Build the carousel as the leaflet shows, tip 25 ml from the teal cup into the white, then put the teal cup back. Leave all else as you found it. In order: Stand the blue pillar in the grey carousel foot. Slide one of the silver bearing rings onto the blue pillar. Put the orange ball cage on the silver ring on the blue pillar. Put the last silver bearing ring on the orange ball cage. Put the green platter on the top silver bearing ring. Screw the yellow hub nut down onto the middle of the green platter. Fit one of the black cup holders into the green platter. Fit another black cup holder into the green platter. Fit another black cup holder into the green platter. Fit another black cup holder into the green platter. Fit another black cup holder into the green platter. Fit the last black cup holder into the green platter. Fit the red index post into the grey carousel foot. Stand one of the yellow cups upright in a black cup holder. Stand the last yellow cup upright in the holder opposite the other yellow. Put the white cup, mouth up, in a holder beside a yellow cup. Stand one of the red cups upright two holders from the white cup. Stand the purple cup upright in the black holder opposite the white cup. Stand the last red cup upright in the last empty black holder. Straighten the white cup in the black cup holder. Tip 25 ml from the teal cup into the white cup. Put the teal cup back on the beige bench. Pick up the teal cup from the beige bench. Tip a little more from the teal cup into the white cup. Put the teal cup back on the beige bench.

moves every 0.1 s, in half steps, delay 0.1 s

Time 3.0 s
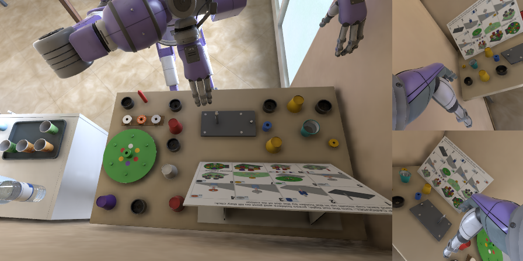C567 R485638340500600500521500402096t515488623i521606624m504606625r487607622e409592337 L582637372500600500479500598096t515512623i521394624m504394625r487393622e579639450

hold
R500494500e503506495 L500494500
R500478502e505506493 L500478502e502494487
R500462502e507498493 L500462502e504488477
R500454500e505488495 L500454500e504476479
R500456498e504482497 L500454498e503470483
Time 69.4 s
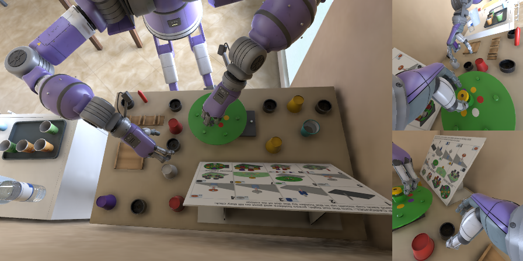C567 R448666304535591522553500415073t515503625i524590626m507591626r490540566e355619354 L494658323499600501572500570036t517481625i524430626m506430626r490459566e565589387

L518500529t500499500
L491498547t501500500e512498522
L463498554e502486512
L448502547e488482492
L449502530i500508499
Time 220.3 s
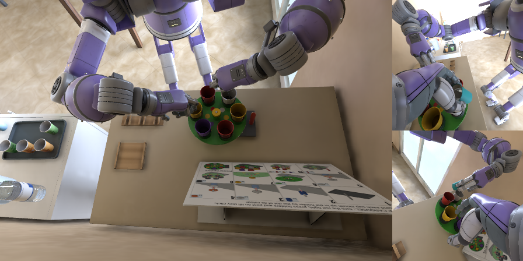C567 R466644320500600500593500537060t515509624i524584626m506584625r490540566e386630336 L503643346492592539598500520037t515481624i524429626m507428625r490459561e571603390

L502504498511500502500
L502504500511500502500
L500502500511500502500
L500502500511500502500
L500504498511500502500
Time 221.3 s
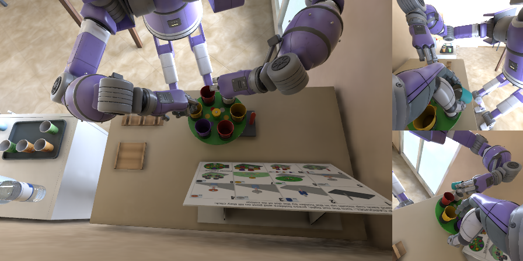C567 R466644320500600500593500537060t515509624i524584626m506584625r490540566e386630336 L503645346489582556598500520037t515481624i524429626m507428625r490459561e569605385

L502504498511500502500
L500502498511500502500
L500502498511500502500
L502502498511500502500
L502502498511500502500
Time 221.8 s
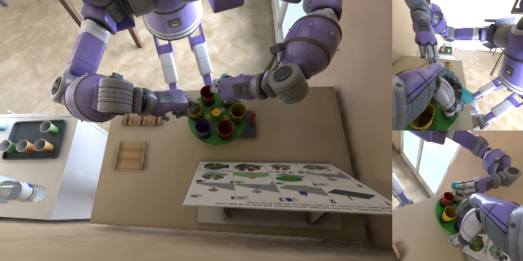C567 R466644320500600500593500537060t515509624i524584626m506584625r490540566e386630336 L503645345487576564598500520037t515481624i524429626m507428625r490459561e567606382

L500502498511500502500
L500502498511500502500
L502502498511500502500
L502500498511500502500
L500500498513500502500
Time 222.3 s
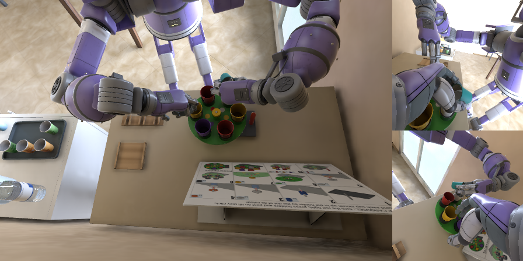C567 R466644320500600500593500537060t515509624i524584626m506584625r490540566e386630336 L503645345485568571598500520037t515481624i524429626m507428625r490459561e565608379

L500500498511500502500
L500502498506500501500
hold
hold
hold
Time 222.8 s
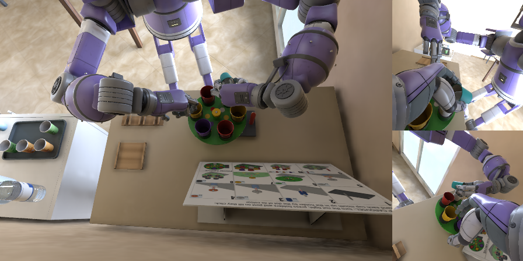C567 R466644320500600500593500537060t515509624i524584626m506584625r490540566e386630336 L503645345485564575598500520037t515481624i524429626m507428625r490459561e564609378

hold
hold
hold
hold
hold
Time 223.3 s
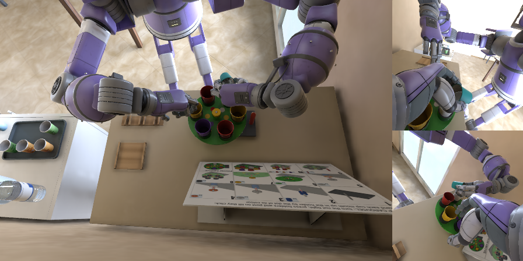C567 R466644320500600500593500537060t515509624i524584626m506584625r490540566e386630336 L503645345485564575598500520037t515481624i524429626m507428625r490459561e564609378

hold
hold
hold
hold
hold
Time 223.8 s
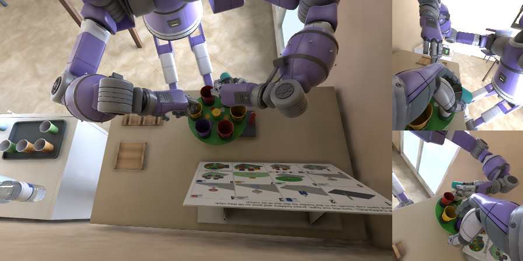C567 R466644320500600500593500537060t515509624i524584626m506584625r490540566e386630336 L503645345485564575598500520037t515481624i524429626m507428625r490459561e564609378

hold
hold
hold
hold
L500498502487500496500
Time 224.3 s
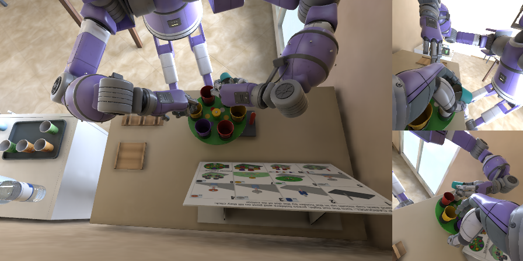C567 R466644320500600500593500537060t515509624i524584626m506584625r490540566e386630336 L503645345485564575598500520037t515481624i524429626m507428625r490459561e564609378

L499496506473500495500
L500494508466500494500
L500494508466500492500
L499492506466500492500
L499490504466500494500
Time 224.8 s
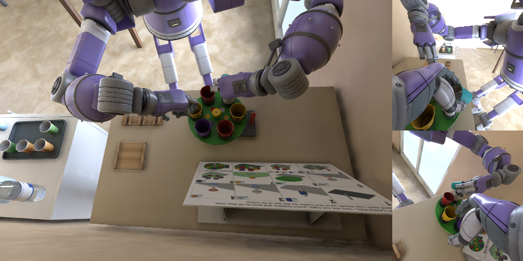C567 R466644320500600500593500537060t515509624i524584626m506584625r490540566e386630336 L503645346490584554598499520037t515481624i524429626m507428625r490459561e569604386

L499490504466500494500e518490531
L499488504466500494500e519492533
L499486504466500494500e516492532
L499488504466500494500
L500490502466500494500
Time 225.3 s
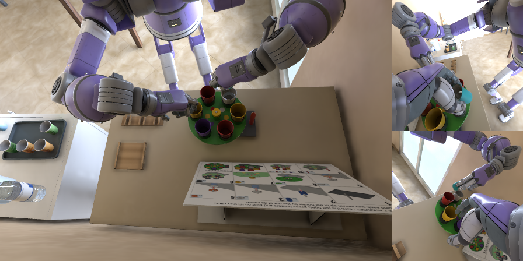C567 R466644320500600500593500537060t515509624i524584626m506584625r490540566e386630336 L503642346495597525598500520037t515481624i524429626m507428625r490459561e573601394

L500492502468500494500
L500494500468500494500
L500494498466500494500
L501496496466500494500
L501496496468500494500
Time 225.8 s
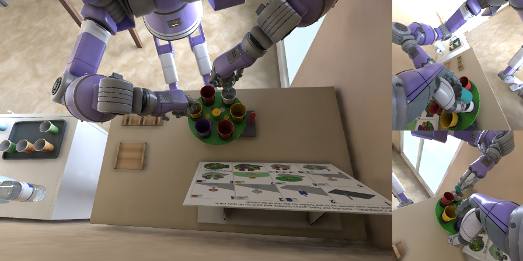C567 R466644320500600500593500537060t515509624i524584626m506584625r490540566e386630336 L503641344500600498598500520037t515481624i524429626m507428625r490459561e576600401

L501496496468500492500
L503494493470498493500
L515486491479496496500
L528480489494492499500
L549486479500486500500
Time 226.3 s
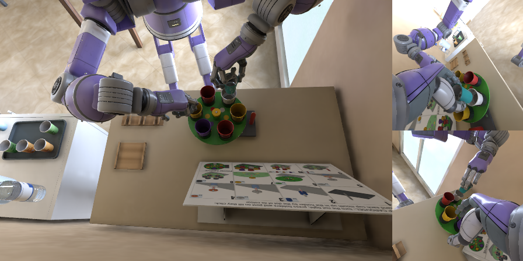C567 R466644320500600500593500537060t515509624i524584626m506584625r490540566e386630336 L506638342506596474597500522037t515481624i524429626m507428625r490459561e578600408

L569500469500480500500
L581514464500472500500
L579520467500466500500
L579524465500462500500e508522521
L579528465500458498500
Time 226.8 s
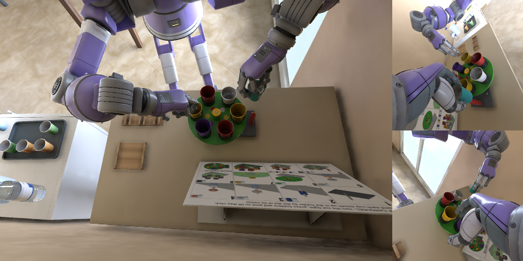C567 R466644320500600500593500537060t515509624i524584626m506584625r490540566e386630336 L527641332512597477588501548037t515481624i524429626m507428625r490459561e581604415

L577530467500454498500
L573530468500452498500
L573532466500452500500
L573534466500454500500
L577538465500456498500
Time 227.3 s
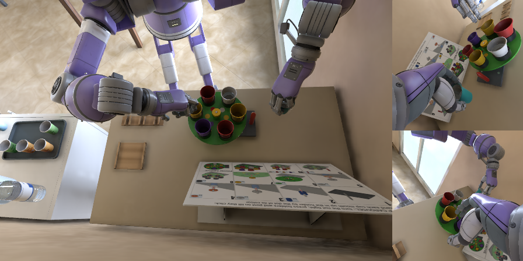C567 R466644320500600500593500537060t515509624i524584626m506584625r490540566e386630336 L548649324520597485559500581037t515481624i524429626m507428625r490459561e582606417

L573542466498462498500
L569546469498468498500
L566548471500476498500
L550552476500480500500
Re502500500 L534552483500486500500e500518488
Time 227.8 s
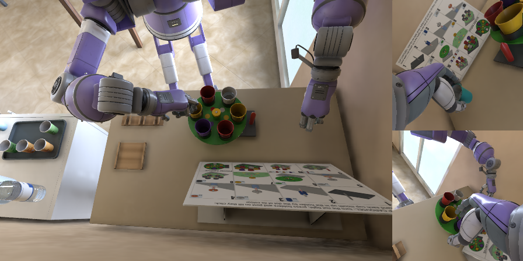C567 R466644320500600500593500537060t515509624i524584626m506584625r490540566e386630336 L565661316524597491536500593037t515481624i524429626m507428625r490459561e581608415

L517540493
L506532499498498498500
L500524500
L498526500
L498526500
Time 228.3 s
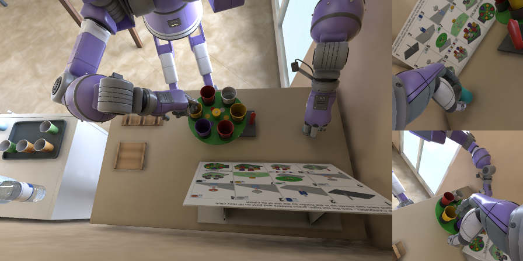C567 R466644320500600500593500537060t515509624i524584626m506584625r490540566e386630336 L568671315525596491532500595037t515481624i524429626m507428625r490459561e581611413

L500522500
L500512500
hold
hold
hold
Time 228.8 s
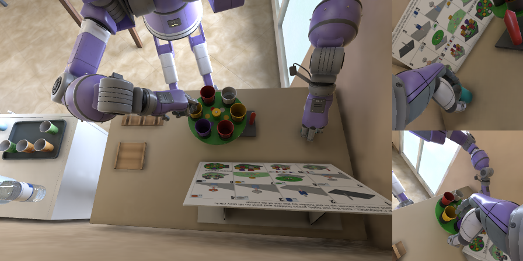C567 R466644320500600500593500537060t515509624i524584626m506584625r490540566e386630336 L568674315525596491532500595037t515481624i524429626m507428625r490459561e581612412

hold
hold
hold
Lt500497500m500501500
Lt500499500i500501500m500501500
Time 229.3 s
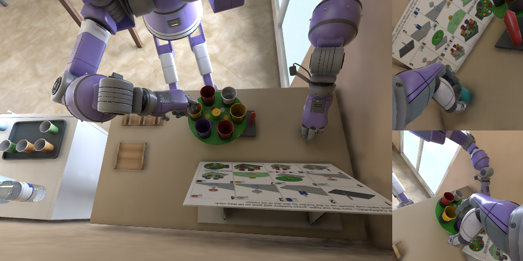C567 R466644320500600500593500537060t515509624i524584626m506584625r490540566e386630336 L568674315525596491532500595037t515481624i524429626m507428625r490459561e581612412

L500500500502502500500t500501500i500499500m500499500
Lt500502500i500498500m500498500
L500500498500502500500t500502500i500497500m500497500
L500500500500502500500t500503500i500497500m500497500
L500500500t500507500i500490500m500492500r500500501
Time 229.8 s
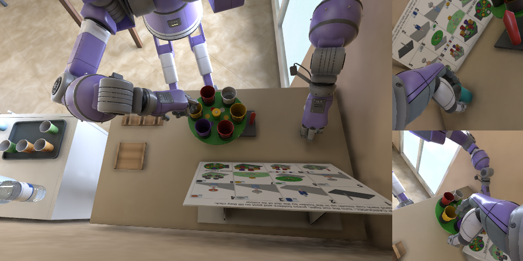C567 R466644320500600500593500537060t515509624i524584626m506584625r490540566e386630336 L568674315525596491533500594042t515483624i524427626m507425626r490459561e581612412

L500500500500502500500t500508500i500489500m500491500r500501503
L500500500500504500500t500505500i500492500r500501504
L500496500
L500476500500496500500
L498452502498492500500
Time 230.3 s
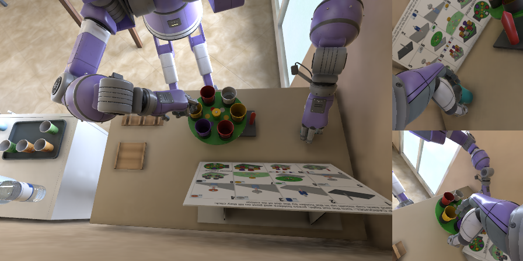C567 R466644320500600500593500537060t515509624i524584626m506584625r490540566e386630336 L568672315525596491534500594060t515491624i524416626m507416626r490460565e581611412

L490426512
L479412526
L467412541
L460420546
L465440541
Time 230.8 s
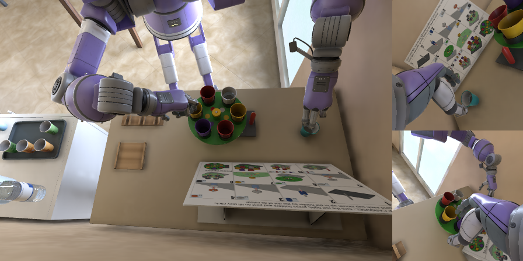C567 R466644320500600500593500537060t515509624i524584626m506584625r490540566e386630336 L562653321525596491532501595060t515491624i524416626m507416626r490460566e582607418

L473458532
L487480515
hold
L500500500
hold
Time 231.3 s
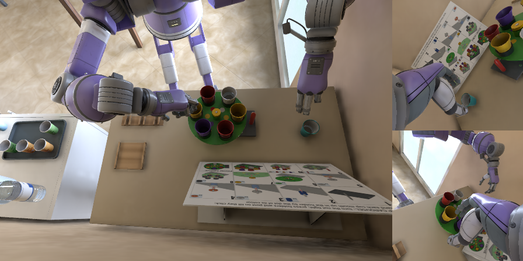C567 R466644320500600500593500537060t515509624i524584626m506584625r490540566e386630336 L558645327525596491532501595060t515491624i524416626m507416626r490460566e582606422

hold
L508510488t500505500i500495500m500495500
L518522474e498504480
L525546463502498502500e499512474
L529566460
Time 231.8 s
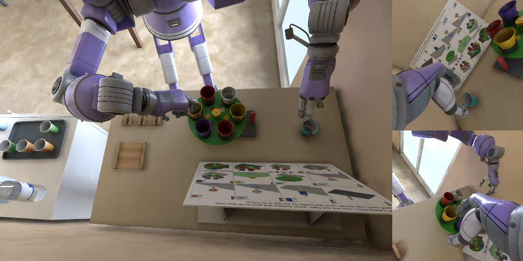C567 R466644320500600500593500537060t515509624i524584626m506584625r490540566e386630336 L560648323525596491532500595068t515495624i524411626m507411626r490460566e582606420

L524566467
L518550476
L510526488
hold
hold
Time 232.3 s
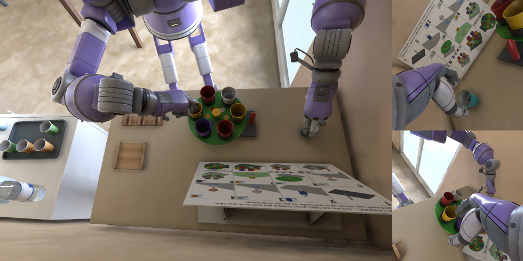C567 R466644320500600500593500537060t515509624i524584626m506584625r490540566e386630336 L565661317524597492531500595069t515495624i524411626m507411625r490460566e581609414

hold
L500500500
hold
hold
L504520497t500494500i500504500m500505500
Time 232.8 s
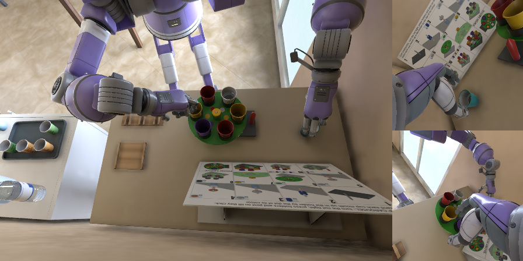C567 R466644320500600500593500537060t515509624i524584626m506584625r490540566e386630336 L565661317524597492531500595069t515495624i524411626m507411625r490460566e581609415

L509542494
L511550494t500494500i500504500m500505500
L511548496t500495500i500504500m500505500
L510538498t500496500i500504500m500505500
L506526499t500496500i500504500m500505500
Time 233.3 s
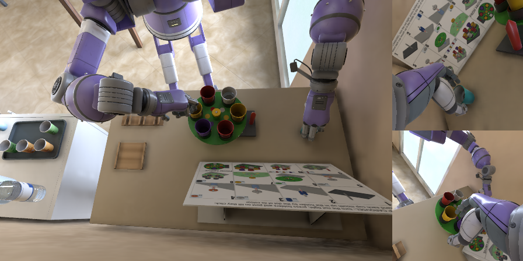C567 R466644320500600500593500537060t515509624i524584626m506584625r490540566e386630336 L568671316524597493531500595055t515488624i524417626m507418626r490460566e581611413

L504514499t500496500i500505500m500505500
L502506500t500496500i500505500m500505500
Lt500496500i500505500m500506500
Lt500496500i500506500m500506500
Lt500496500i500506500m500503500
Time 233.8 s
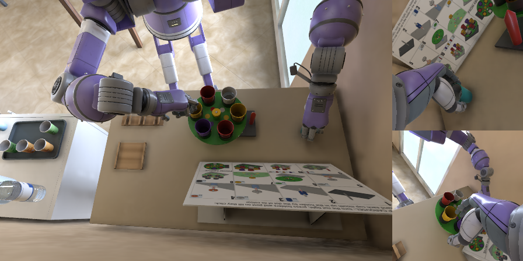C567 R466644320500600500593500537060t515509624i524584626m506584625r490540566e386630336 L568674316524597492531500595042t515482624i524424626m507426626r490460566e581611413

Lt500501500i500506500m500500499
Li500506500
Lt500496499i500502499m500503499
Lt501494499r500500498
Lm500503500r500500497
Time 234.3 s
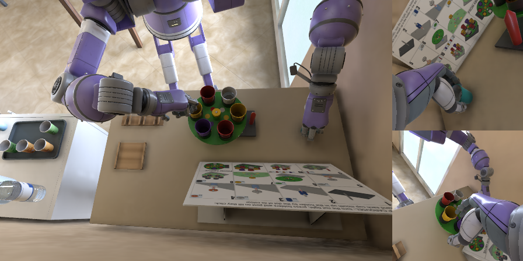C567 R466644320500600500593500537060t515509624i524584626m506584625r490540566e386630336 L568674316524597492531500595039t515483624i524430625m507427625r490460565e581611413

L500496500
L500482498t500496500r500499498
L498464500500502500500
L487452507500506500500
L472446511500512500500
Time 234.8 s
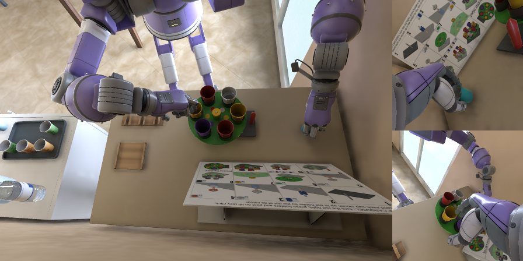C567 R466644320500600500593500537060t515509624i524584626m506584625r490540566e386630336 L567667316524597492533500594038t515482624i524429625m507428625r490459562e581610414

L453444519500518500500
L442448525500522500500
L434450529500528500500e502498512
L430456530502532500500
L432462529502536502500
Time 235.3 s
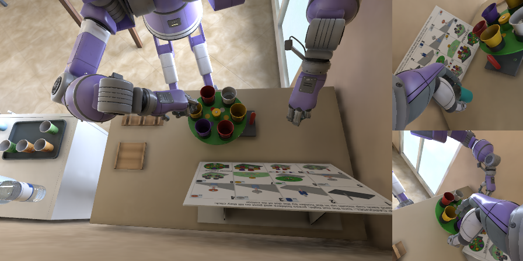C567 R466644320500600500593500537060t515509624i524584626m506584625r490540566e386630336 L554655321523596487550500586038t515481624i524429625m507428625r490459562e582608417

L432462529500540502500
L436466528500542502500
L438470526502542500500
L436470526502542500500
L434470529500540502500
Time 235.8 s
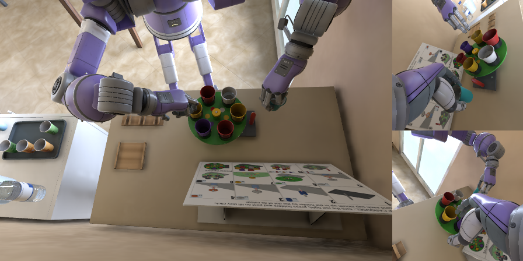C567 R466644320500600500593500537060t515509624i524584626m506584625r490540566e386630336 L536646329517597480578499562037t515481624i524429625m507428625r490459562e581605417

L430470530500538502500
L426472530502538500500
L424474531500534500500e493488475
L424480531500528502500e493494473
L430488530502522502500e490490471
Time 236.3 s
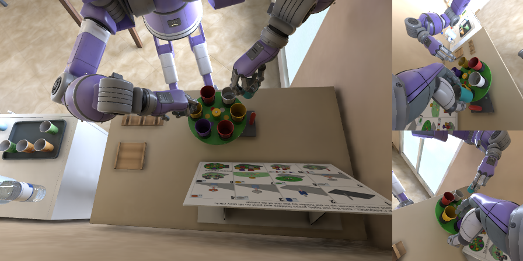C567 R466644320500600500593500537060t515509624i524584626m506584625r490540566e386630336 L516638337509596475595499533037t515481624i524429625m507428625r490459562e580602412

L442498525502516502500
L457508518500512502500
L476518511500508500500
L491514504
L498506500
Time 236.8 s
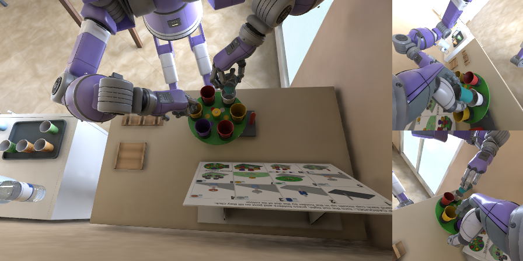C567 R466644320500600500593500537060t515509624i524584626m506584625r490540566e386630336 L504640342506597475598499521037t515481624i524429625m507428625r490459562e578600407

L500502500500500502500
hold
hold
hold
L497502505506500499500t499497500
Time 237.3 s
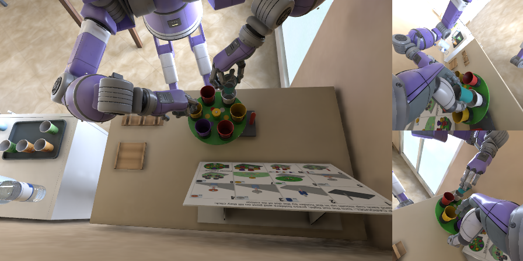C567 R466644320500600500593500537060t515509624i524584626m506584625r490540566e386630336 L504640342505597475598500521037t515481624i524429625m507428625r490459562e578600407

L493504507514500497500
L493506507522500500500
L497504505527500503500
L499504506530500507500
L499504504530500507500
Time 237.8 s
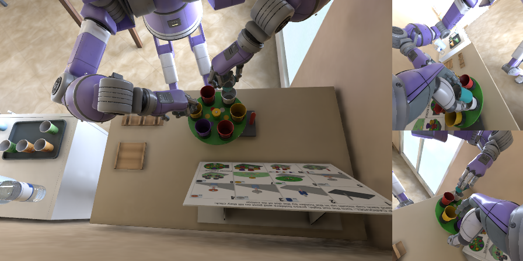C567 R466644320500600500593500537060t515509624i524584626m506584625r490540566e386630336 L503641344503600496598498520037t515481625i524429625m507428625r490459562e576599401

L498504502530500507500
L500506500530500507500
L500506498527500505500
L500508498527500505500
L500510498530500507500
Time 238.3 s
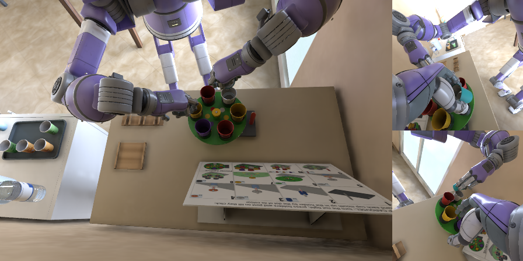C567 R466644320500600500593500537060t515509624i524584626m506584625r490540566e386630336 L502642346498598520598498519037t515481625i524429625m507428625r490459562e574599396

L502510498530500507500
L502510498529500505500
L501510496529500505500
L501510496530500507500e487520472
L501510496528500507500e487522474
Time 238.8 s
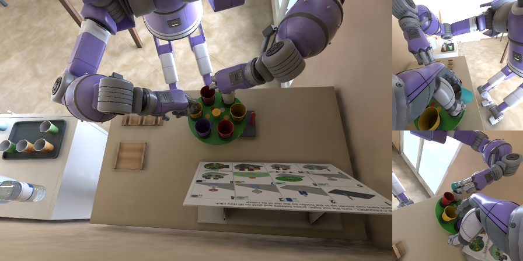C567 R466644320500600500593500537060t515509624i524584626m506584625r490540566e386630336 L503645346493589546598498519037t515481625i524430625m507428625r490459562e570601388

L501508496527500505500
L499506496527500505500
L499504496521500504500
L502502498513500502500
L502500498511500502500
